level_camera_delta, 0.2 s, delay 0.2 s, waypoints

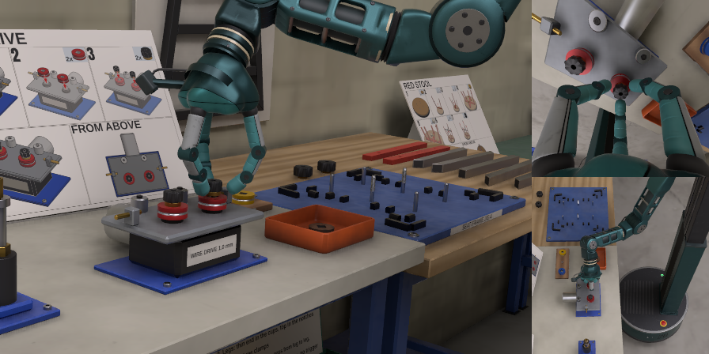R -51 248 1097, 0 100 1, 57 -1 82, 31, tips 0 -24 152, 21 12 152, -20 12 152. Camera 356, 1 21 98, 100 -6 0

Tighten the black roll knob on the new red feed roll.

R499499501499396499492t500503500i497498500m504498500
